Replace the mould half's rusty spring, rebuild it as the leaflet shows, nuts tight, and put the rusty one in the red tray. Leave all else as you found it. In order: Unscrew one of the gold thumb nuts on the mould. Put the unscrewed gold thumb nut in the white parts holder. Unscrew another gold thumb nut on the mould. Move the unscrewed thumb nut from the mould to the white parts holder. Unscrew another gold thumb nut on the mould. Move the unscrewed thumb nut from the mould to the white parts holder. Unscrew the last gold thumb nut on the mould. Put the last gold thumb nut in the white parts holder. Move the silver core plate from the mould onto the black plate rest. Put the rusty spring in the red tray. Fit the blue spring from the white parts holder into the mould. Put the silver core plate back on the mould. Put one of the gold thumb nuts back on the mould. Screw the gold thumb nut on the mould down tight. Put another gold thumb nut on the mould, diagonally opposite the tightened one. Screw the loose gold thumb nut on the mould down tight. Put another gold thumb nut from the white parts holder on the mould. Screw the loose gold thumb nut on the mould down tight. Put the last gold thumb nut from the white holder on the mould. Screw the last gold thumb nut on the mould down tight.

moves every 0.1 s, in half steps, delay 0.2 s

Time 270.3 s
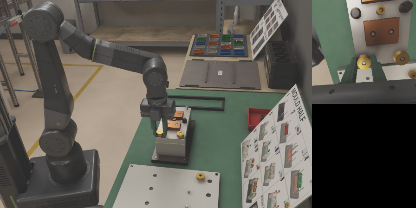C532 R492670467500600500594500467025e411568481

R498500501500618500500
R498500501500618500500
R500500500502618499500
R500500500502618499500
R500500500502618499500
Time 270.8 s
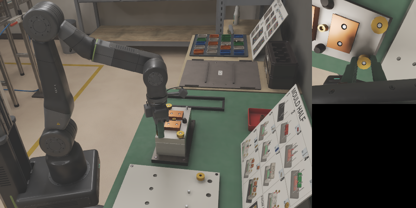C532 R492670467500600500512500401025e411568481

R500500500502618499500
R500500500502618499500
R500500500502618499500
R500500500502618499500
R499500498502618499500
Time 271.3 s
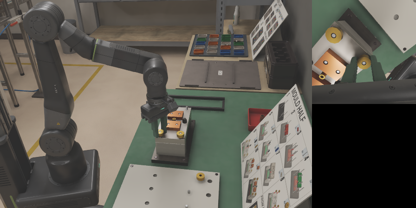C532 R492670467500600499416500446025e411568481

R497500500502618499500
R497500500500618500500
R497500500500620500500
R498500501500620500500
R498498501500610500500
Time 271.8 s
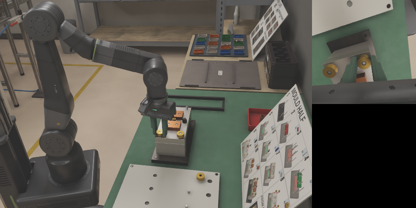C532 R492670467500600500413500550026e411568481

R500498500500572500500
R500498500500528500500
hold
hold
R500500500500500500510
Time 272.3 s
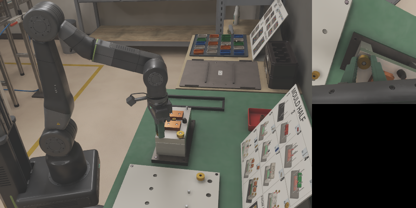C532 R492670467500600500472500596025e411568481

hold
hold
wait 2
R497498500
R497496500500494500500
R498480501500468500500
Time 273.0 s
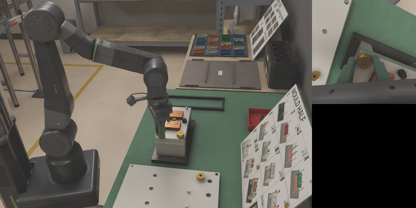C532 R492670467500600500472500596035e411568481

R503464498500438500500
R519466478499414498500
R538480457500400500500
R555496439500394500500
R566510428500392500500
